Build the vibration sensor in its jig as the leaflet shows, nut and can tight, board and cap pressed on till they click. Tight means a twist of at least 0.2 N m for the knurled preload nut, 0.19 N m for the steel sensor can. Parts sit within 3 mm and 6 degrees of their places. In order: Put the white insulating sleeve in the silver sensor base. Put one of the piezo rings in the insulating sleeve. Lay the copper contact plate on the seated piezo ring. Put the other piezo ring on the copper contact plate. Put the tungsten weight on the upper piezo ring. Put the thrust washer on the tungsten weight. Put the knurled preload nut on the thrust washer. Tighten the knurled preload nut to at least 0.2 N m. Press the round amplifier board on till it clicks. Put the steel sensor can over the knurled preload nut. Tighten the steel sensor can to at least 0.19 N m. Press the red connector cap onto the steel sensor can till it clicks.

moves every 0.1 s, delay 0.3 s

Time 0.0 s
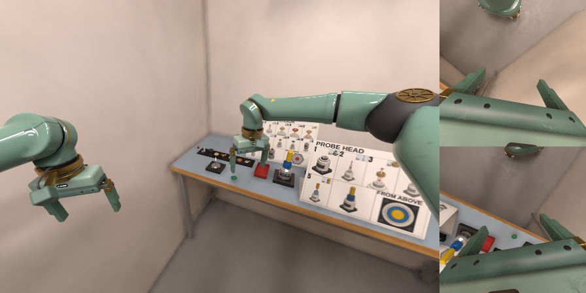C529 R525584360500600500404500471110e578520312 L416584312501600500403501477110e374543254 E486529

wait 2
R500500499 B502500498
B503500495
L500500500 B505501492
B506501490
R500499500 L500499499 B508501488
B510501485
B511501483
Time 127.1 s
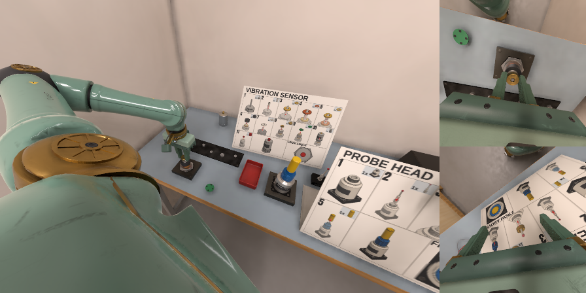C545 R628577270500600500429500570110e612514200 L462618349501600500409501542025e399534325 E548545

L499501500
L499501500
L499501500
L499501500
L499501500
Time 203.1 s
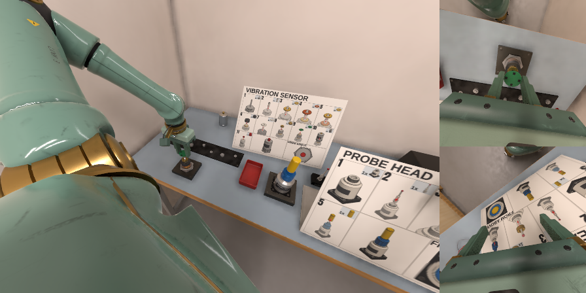C545 R628577270500600500429500570110e611512200 L462612350500600500410501544035e416505329 E548545

L500503499499500499500
L500503498
L499503498499500499500
L499503499499500499500
L500502499499500499500
L500502499499500499500
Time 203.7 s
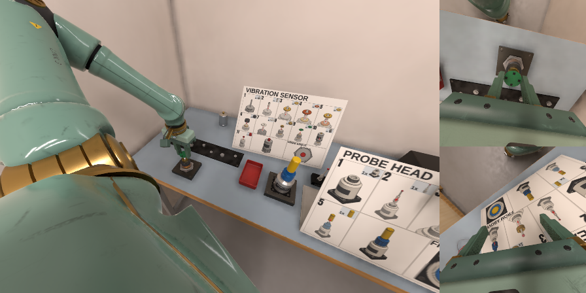C545 R628577270500600500429500570110e611512200 L462614349501600499410502544035e415506330 E548545

L500502499
hold
L500501500
L500500501499500499500
hold
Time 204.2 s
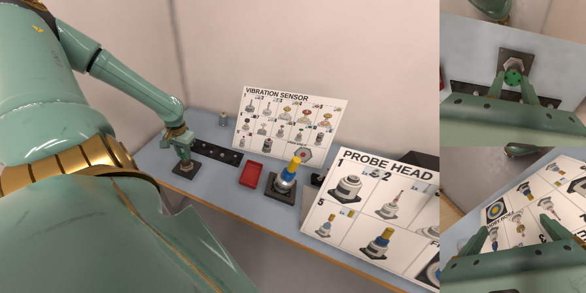C545 R628577270500600500429500570110e611512200 L462615349503600497410504544035e415508330 E548545

hold
L499500499
hold
hold
hold
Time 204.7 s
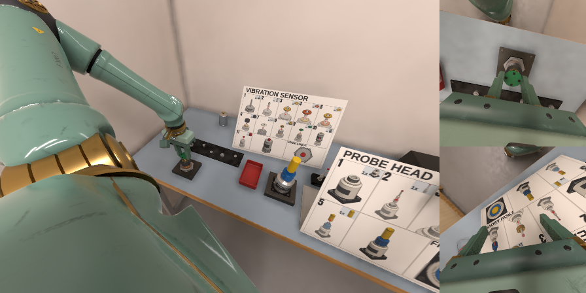C545 R628577270500600500429500570110e611512200 L462615349504600496410505544035e414508330 E548545

hold
hold
hold
L500500500
L500500501
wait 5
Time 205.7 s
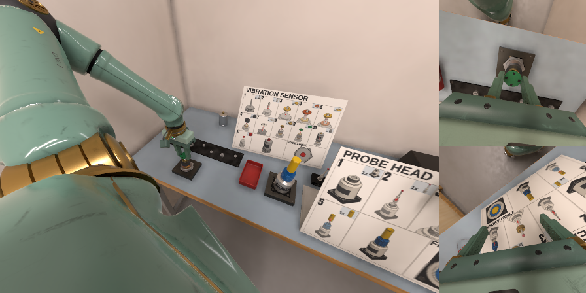C545 R628577270500600500429500570110e611512200 L462616350504600496410505544035e414509330 E548545

hold
hold
hold
L500500500
hold
L500501500
L500501499
L499501499
L500500500
L500499500
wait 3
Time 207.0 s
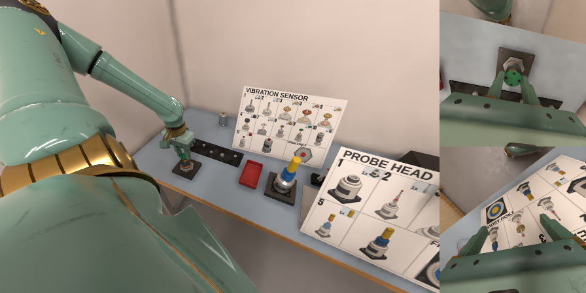C545 R628577270500600500429500570110e611512200 L462616350504600496410505544035e414509330 E548545

hold
hold
L499499499
hold
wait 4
L500500500
